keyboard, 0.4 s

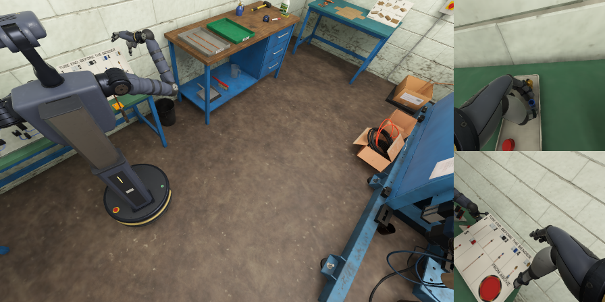R -607 680 1209, -55 82 16, -79 -57 23, 96, tips 15 -12 123, 21 106 124, 4 106 125, -13 107 122, -28 104 102. L -1201 1026 1119, 14 91 40, 94 0 -33, 23, tips 15 -28 124, 23 -67 125, 6 -65 125, -11 -40 66, -21 -40 59. Base. Camera 1050, 7 83 56, 100 -8 0

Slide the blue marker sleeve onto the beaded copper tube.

L> f1 x12 thumb 1 -9 -2 index -1 6 -2 middle 0 5 -2 ring 1 -1 -3 little 1 0 -3
